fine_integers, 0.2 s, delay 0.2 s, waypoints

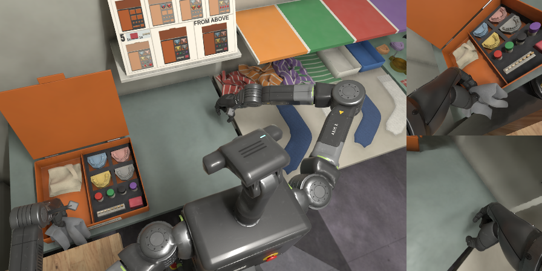R 486 -173 898, -10 0 -100, 90 42 -9, 25, tips 14 19 124, 15 74 125, 6 44 74, -10 40 66, -21 39 59. L 251 506 901, -31 0 -95, -95 1 31, 1, tips 14 -40 123, 22 -56 124, 4 -55 124, -13 -52 122, -28 -53 109. Base. Camera -114 215 1901, 46 -23 -86, -34 -94 7
48578,-17304,89843,-16413,-25789,819,2455,1436,1947,12391,1500,7448,12518,631,4356,7446,-977,4031,6578,-2147,3887,5913,25130,50626,90085,20445,-20649,-3242,87,1446,-3966,12287,2154,-5556,12440,362,-5550,12449,-1253,-5208,12207,-2782,-5323,10906,0,0,0

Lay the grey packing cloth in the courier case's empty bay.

48579,-17318,89832,-16469,-25726,824,2454,1447,1933,12393,1494,7453,12515,627,4358,7457,-983,4032,6593,-2083,3968,5854,27318,50620,88610,20237,-20434,-3569,0,1671,-5242,11768,2078,-4768,12135,412,-5207,12330,-1232,-5303,12144,-2773,-5320,10907,-61,-5,1
